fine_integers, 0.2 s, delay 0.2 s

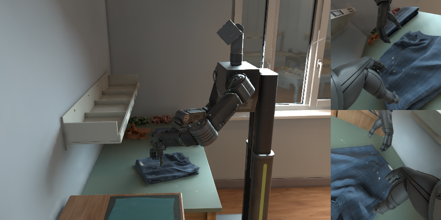R 410 -79 98, 0 0 -100, 86 51 0, 70, tips 13 -2 104, 17 80 105, 3 80 105, -11 81 102, -23 82 89. L 476 105 100, 1 0 -100, -28 96 0, 70, tips 12 2 104, 17 -81 105, 4 -80 105, -10 -81 102, -23 -81 89. Base. Camera 433 1552 867, 0 -95 -31, -100 1 -2
40951,-7908,9849,15613,27261,-90,6994,1274,-228,10444,1750,8019,10507,309,8033,10506,-1081,8061,10174,-2326,8158,8912,47579,10528,9992,-4422,31047,5,7017,1205,240,10444,1739,-8073,10521,371,-8000,10536,-1049,-8082,10191,-2318,-8129,8910,0,0,0

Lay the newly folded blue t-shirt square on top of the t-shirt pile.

42269,-9302,10079,12832,28695,-94,7019,1289,-147,10428,1748,8040,10504,311,8054,10505,-1080,8083,10171,-2414,8072,8898,45896,11574,10219,-7438,30507,15,6975,1212,230,10447,1733,-8011,10489,374,-8019,10536,-1047,-8101,10189,-2311,-8135,8907,24,1,0
